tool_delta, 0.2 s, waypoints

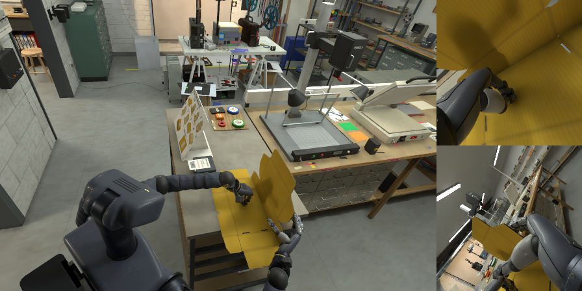R 325 820 565, -26 -19 95, 97 -4 25, 96, tips 15 -12 123, 20 96 127, 4 106 125, -13 107 122, -28 103 103. L 201 983 755, 1 100 0, -94 1 -33, 0, tips 14 -48 122, 22 -49 125, 7 -49 125, -12 -51 122, -27 -53 110. Base. Camera 1860, 5 63 77, 100 -8 0

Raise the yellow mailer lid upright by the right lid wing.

R493501477500499499500t500500500i501499500m500500500r500500500l500502500 L500500504499500500501t507466477i497521488m498511494r500500500l500500500 B500500500
